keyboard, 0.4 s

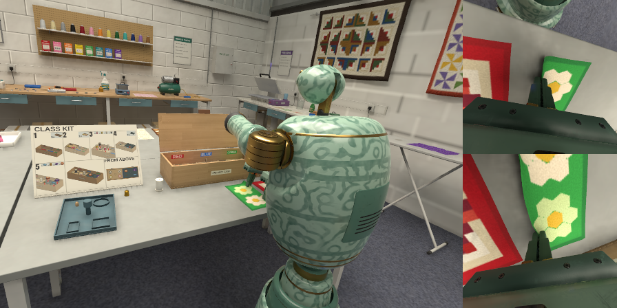R 148 550 1206, -23 97 -13, -84 -26 -48, 2. L 221 549 1078, -23 97 -12, -83 -26 -49, 2. Base. Camera 1368, 3 31 95, 99 -10 0

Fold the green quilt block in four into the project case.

R> d1 r19 w2 i1 l2 z43 L> d2 r18 e1 l2 z42
